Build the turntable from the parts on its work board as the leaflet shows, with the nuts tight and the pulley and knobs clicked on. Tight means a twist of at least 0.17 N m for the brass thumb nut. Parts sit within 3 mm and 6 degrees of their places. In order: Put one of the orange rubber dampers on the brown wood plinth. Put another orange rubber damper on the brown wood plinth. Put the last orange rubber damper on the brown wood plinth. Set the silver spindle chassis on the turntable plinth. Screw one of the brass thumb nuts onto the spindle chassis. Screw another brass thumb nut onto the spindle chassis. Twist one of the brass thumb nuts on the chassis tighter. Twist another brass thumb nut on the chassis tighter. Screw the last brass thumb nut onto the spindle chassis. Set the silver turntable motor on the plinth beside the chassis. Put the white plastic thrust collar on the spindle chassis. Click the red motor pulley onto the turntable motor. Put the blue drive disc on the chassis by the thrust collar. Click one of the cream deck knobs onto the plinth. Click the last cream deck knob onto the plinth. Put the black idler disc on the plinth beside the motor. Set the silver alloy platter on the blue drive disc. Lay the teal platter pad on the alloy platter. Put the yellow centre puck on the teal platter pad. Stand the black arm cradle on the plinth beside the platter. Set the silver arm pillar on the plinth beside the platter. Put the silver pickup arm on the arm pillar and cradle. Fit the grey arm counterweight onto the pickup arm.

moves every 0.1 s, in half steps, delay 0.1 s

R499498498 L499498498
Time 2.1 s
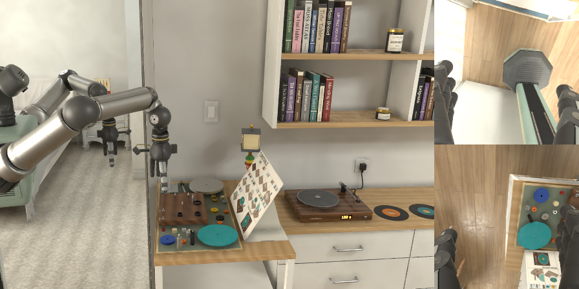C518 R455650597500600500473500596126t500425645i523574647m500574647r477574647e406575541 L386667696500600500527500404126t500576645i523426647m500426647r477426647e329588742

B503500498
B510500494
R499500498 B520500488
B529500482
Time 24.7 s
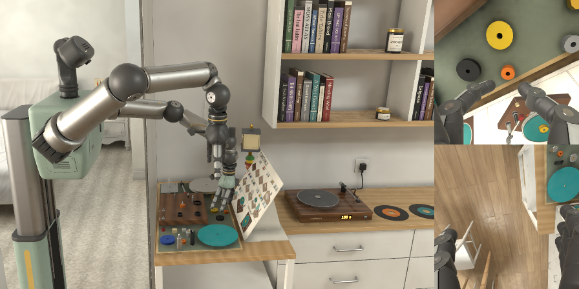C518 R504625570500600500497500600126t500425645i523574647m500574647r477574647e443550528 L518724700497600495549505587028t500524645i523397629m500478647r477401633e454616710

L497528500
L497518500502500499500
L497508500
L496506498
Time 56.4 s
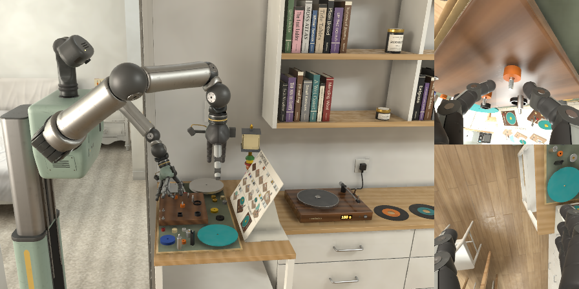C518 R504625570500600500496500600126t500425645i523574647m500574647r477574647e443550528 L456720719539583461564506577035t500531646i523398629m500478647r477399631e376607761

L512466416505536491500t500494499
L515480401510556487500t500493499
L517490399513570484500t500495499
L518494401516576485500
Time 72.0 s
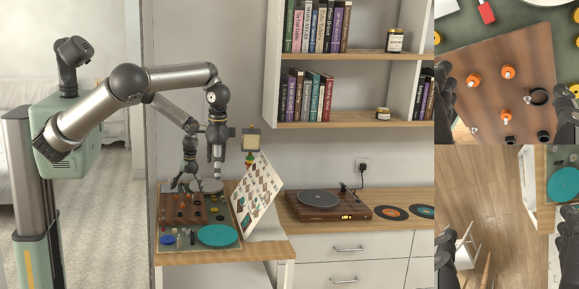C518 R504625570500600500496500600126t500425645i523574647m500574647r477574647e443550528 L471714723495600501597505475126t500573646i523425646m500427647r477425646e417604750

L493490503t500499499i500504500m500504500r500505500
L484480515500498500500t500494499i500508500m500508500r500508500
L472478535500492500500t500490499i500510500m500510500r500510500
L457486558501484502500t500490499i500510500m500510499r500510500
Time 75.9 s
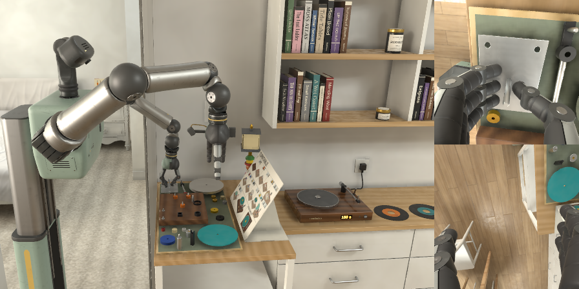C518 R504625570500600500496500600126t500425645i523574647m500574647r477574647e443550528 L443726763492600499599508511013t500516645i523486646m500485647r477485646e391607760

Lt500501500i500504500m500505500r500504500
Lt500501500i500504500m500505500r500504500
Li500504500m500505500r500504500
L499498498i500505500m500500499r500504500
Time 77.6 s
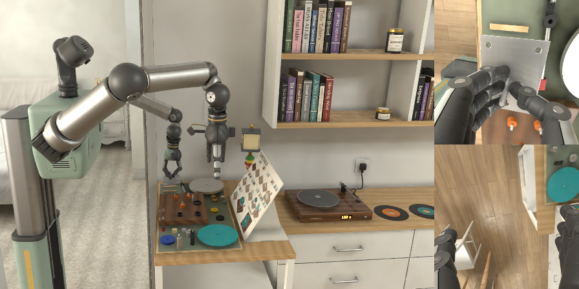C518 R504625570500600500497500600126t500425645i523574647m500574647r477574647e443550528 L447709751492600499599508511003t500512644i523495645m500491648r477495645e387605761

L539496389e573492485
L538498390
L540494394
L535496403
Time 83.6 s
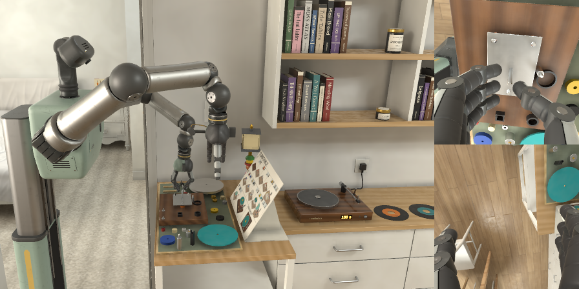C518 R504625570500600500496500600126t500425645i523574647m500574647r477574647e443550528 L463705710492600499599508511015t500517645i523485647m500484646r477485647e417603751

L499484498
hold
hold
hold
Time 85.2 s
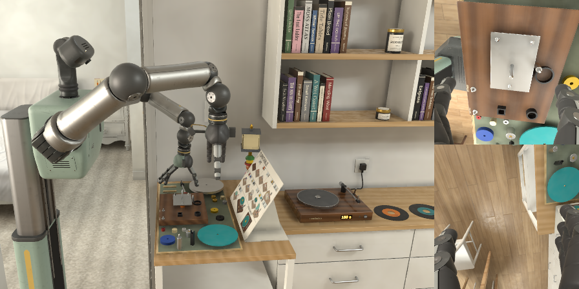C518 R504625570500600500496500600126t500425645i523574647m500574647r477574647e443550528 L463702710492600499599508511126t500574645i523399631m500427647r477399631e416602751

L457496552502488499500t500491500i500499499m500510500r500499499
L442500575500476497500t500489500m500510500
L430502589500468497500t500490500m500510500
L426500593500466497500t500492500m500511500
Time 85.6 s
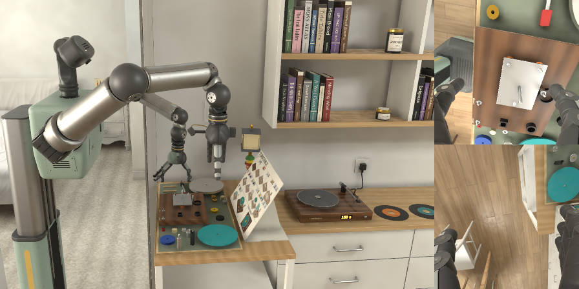C518 R504625570500600500496500600126t500425645i523574647m500574647r477574647e443550528 L454702723493600498597507524107t500564645i523400632m500439647r477400632e403602757

L431508583502466499500t500494500m500511500
L442522572503466498500t500494500m500511500
L463542547503474498500t500493500m500511500
L482566519502486499500t500493499m500512500
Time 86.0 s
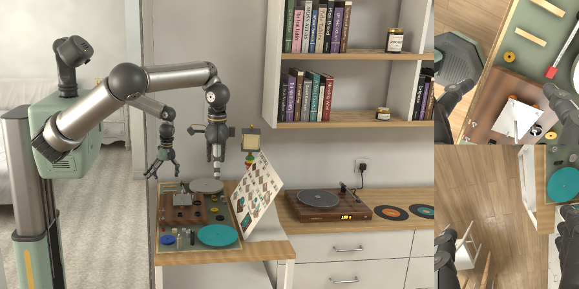C518 R504625570500600500497500600126t500425645i523574647m500574647r477574647e443550528 L440706741496600498588505547087t500556646i523399631m500452647r477399631e381604761

L496570501500494500500t500492499m500512500
L500554497t500491500m500512500
L500532497t500491500m500512500
Lt500491500m500512500
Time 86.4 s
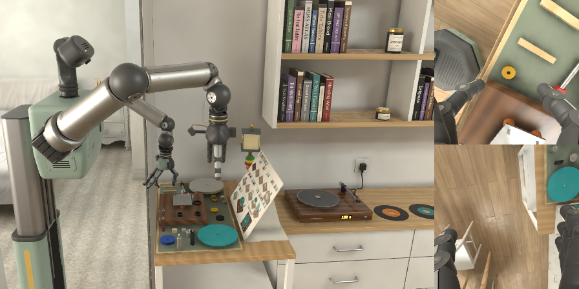C518 R504625570500600500496500600126t500425645i523574647m500574647r477574647e443550528 L440719742495600498586505551064t500548645i523399631m500466647r477399631e383606761

Lt500491500m500505500
Lt500491500m500505500
Lt500490500
Lt500489500
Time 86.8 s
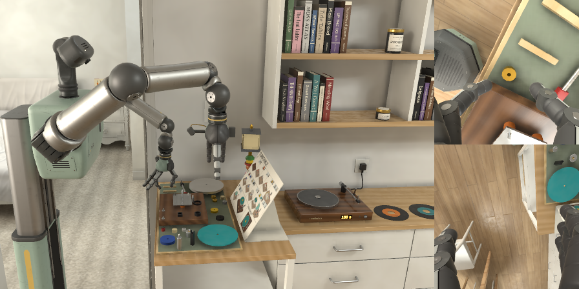C518 R504625570500600500496500600126t500425645i523574647m500574647r477574647e443550528 L439720742496600498586505551046t500538645i523399631m500474647r477399631e384606761

hold
L502498499t500497499i500499499m500506498r500499499
Lt500499500i500498498m500501500r500498498
Lt500496500
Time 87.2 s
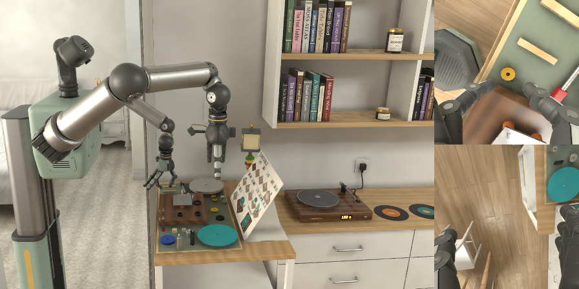C518 R504625570500600500496500600126t500425645i523574647m500574647r477574647e443550528 L440720742496600498586505551034t500530645i523400631m500478646r477400631e384606761

Lt500498500m500501500
Lt500494499i500500499m500507498r500500499
L498502497t500498500i500497498m500499500r500497498
L499518496t500498500i500496496r500496496
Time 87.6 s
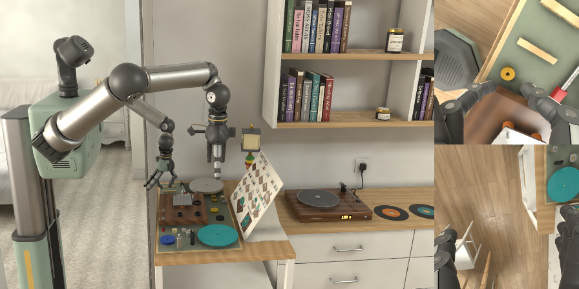C518 R504625570500600500496500600126t500425645i523574647m500574647r477574647e443550528 L440720742496600498586505551028t500527645i523401633m500481646r477401633e384606761

L502534496t500499500i500497498r500497498
L500540497i500496496r500496496
L500536497i500497497r500497497
L498526497i500498498r500498498e523504497
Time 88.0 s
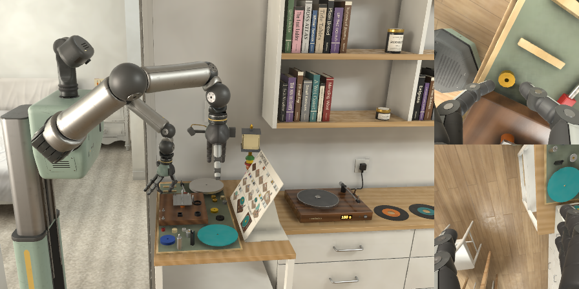C518 R504625570500600500496500600126t500425645i523574647m500574647r477574647e443550528 L440728741496600498586505551031t500526645i523399630m500477646r477399630e388608760

L499516498e520500497
L499508498e509502498
L498504497
hold
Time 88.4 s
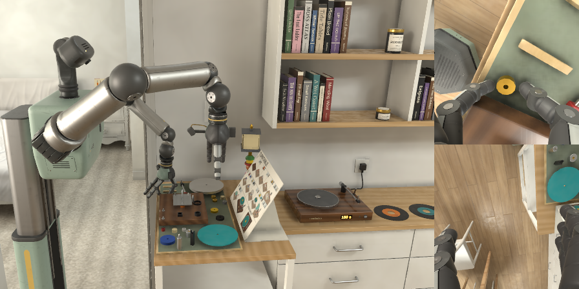C518 R504625570500600500496500600126t500425645i523574647m500574647r477574647e443550528 L440731741496600498586505551030t500525645i523397629m500477646r477397629e391608760

hold
Lt500499500m500501500
Lt500496500m500505500
hold
Lm500505500
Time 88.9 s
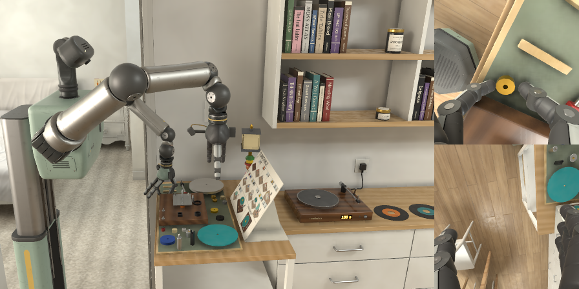C518 R504625570500600500496500600126t500425645i523574647m500574647r477574647e443550528 L441731742496600498586504551027t500525645i523397629m500479647r477397629e391608760

Lt500496500m500504500
L495502497t500496500
Lt500495500
hold
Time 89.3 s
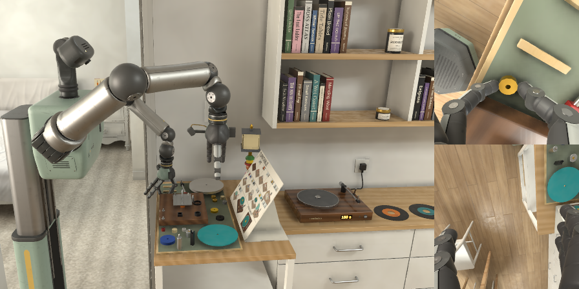C518 R504625570500600500496500600126t500425645i523574647m500574647r477574647e443550528 L441731742497600498586504551022t500523645i523397629m500483647r477397629e391608760

Lt500495500
Lt500497499i500501501m500504499r500501501
Lt500494498i500506505m500509497r500506505
hold
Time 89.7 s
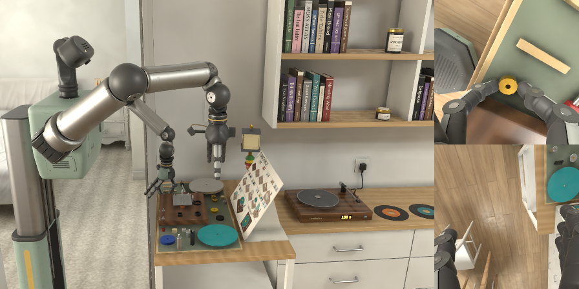C518 R504625570500600500496500600126t500425645i523574647m500574647r477574647e443550528 L441731742497600498586504551021t500522645i523398629m500484647r477398629e391608760

Li500506505r500506505
L493498495i500506505r500506505
L493476495i500506505r500506505
L499448493t500493498i500507505r500507505
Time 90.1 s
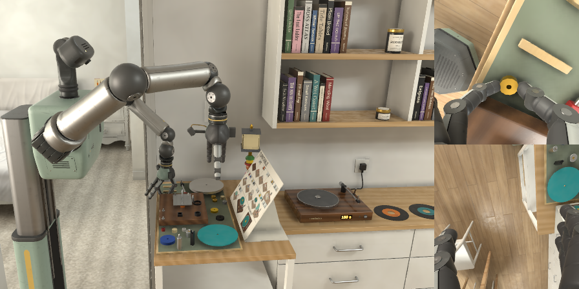C518 R504625570500600500496500600126t500425645i523574647m500574647r477574647e443550528 L440731741496600498586504551019t500522645i523405636m500485646r477405636e391608760

L518422481500498500500i500504503r500504503
L541414468500496500500
L573434454500492500500
L597462445500488500500i500499499r500499499
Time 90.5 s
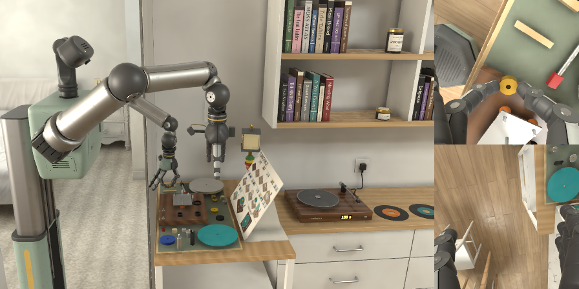C518 R504625570500600500496500600126t500425645i523574647m500574647r477574647e443550528 L447715737497600497585504553019t500521645i523409639m500485646r477409639e388606760

L599486441501488502500
L587496443500488500500e605498465
L565498456500492500500i500502501r500502501
L544494472i500504502r500504502
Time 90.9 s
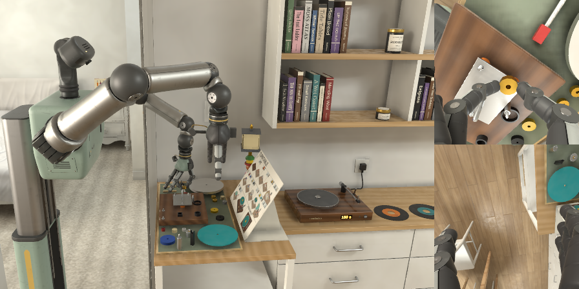C518 R505625570500600500496500600126t500425645i523574647m500574647r477574647e443550528 L467713725496600497580505560019t500521645i523409638m500485646r477409638e409605755

L519496485
Li500504502r500504502
Li500505503r500505502
hold
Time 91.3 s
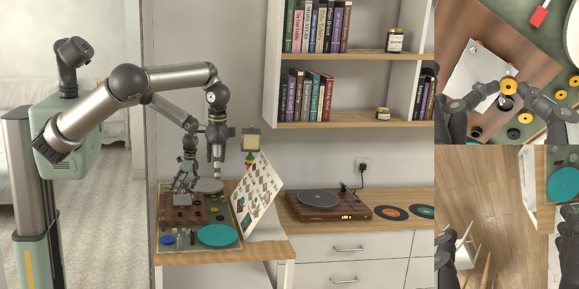C518 R504625570500600500496500600126t500425645i523574647m500574647r477574647e443550528 L471712722496600497579505561019t500521645i523414641m500485646r477414641e415605752

hold
hold
hold
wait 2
L494504499
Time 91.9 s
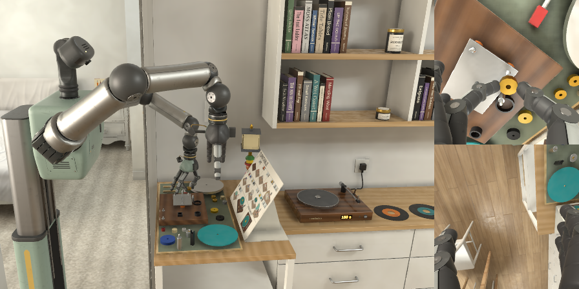C518 R504625570500600500496500600126t500425645i523574647m500574647r477574647e443550528 L471712723496600497579504561019t500521645i523418643m500485646r477418642e415605752

L493510498503500500500
L494512499504500499500
L499510498
L499508498502500499500
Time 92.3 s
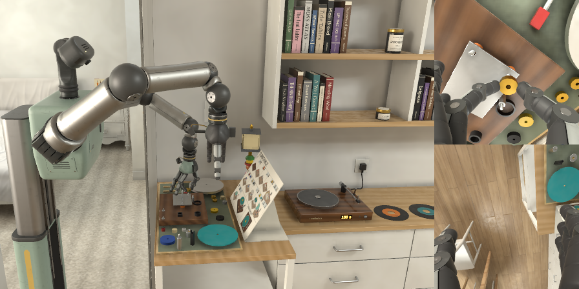C518 R504625570500600500496500600126t500425645i523574647m500574647r477574647e443550528 L471715723497600499579503561019t500521645i523418643m500485646r477418642e415606752

L499506498
hold
hold
hold
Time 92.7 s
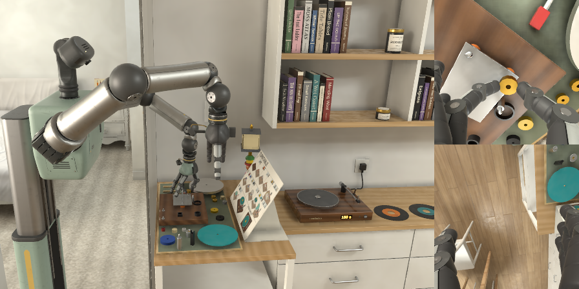C518 R504625570500600500496500600126t500425645i523574647m500574647r477574647e443550528 L471716723497600499579503561019t500521645i523418643m500485646r477418642e416607751

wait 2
L496498498
L496500498
hold
L499500498
L500502500
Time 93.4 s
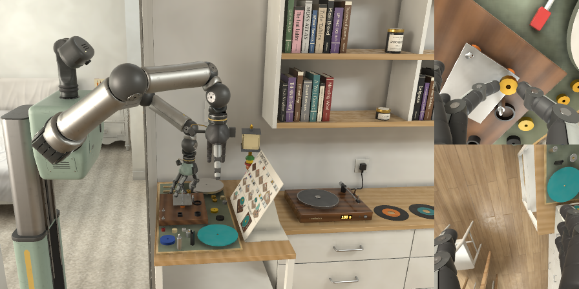C518 R504625570500600500496500600126t500425645i523574647m500574647r477574647e443550528 L470717723497600499579503561019t500521645i523418643m500485646r477418642e416607751

hold
L499500498
L498500497502500499500
hold
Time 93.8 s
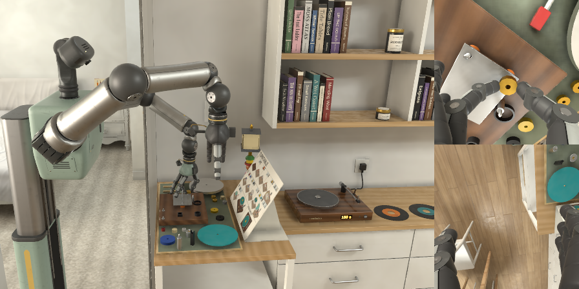C518 R504625570500600500496500600126t500425645i523574647m500574647r477574647e443550528 L471717723497600500579503561019t500521645i523418643m500484646r477418642e416607751

hold
L499498498
hold
Lt500494498m500510497
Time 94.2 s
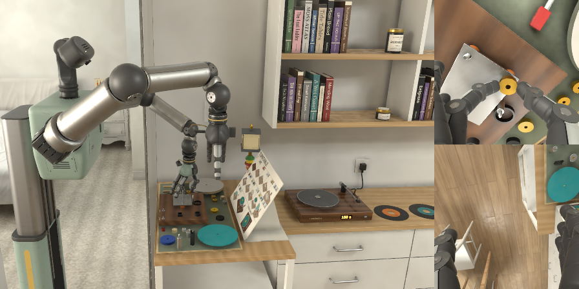C518 R504625570500600500496500600126t500425645i523574647m500574647r477574647e443550528 L471718723497600500579502561019t500521645i523418643m500484646r477418642e416607751

L498500497t500490497i500501500m500515494r500501501
L496504498500506500500m500516494r500502502
L496502498500544500500t500489497i500502501r500503502
L496500501500584500500i500503501r500504502
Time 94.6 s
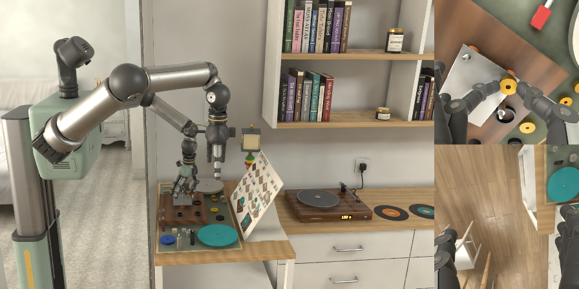C518 R504625570500600500496500600126t500425645i523574647m500574647r477574647e443550528 L471718723497600500583502556018t500521645i523419643m500485646r477418643e416607751

L496498501500604500500
L496498501502608499500e513486494
L497498500502608499500
L498498501500606500500
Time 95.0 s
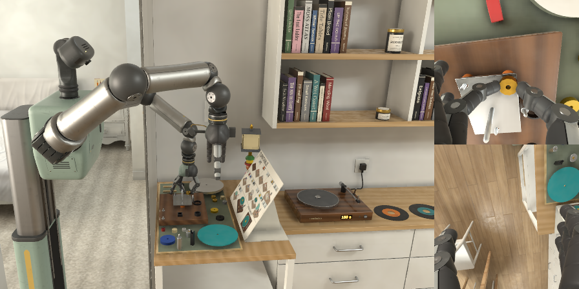C518 R504625570500600500496500600126t500425645i523574647m500574647r477574647e443550528 L470718723498600502599502483018t500521645i523422645m500485646r477422645e417605751

L498498501500608500500
Re505502503 L498498501502606499500e498504501
L498498501502606499500
L498498501500608500500t500492497i500501500m500512495
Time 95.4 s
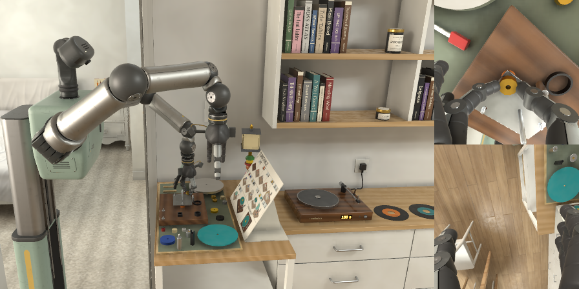C518 R504625570500600500496500600126t500425645i523574647m500574647r477574647e443550528 L470718724500600503557502418018t500521645i523422645m500485646r477422645e417604751

L500498500500608500500t500497499i500501500m500504499
L500498500500594500500t500501500i500499500m500499500
L500498497502518503500i500499500
L500496497505438503500t500501500m500499500
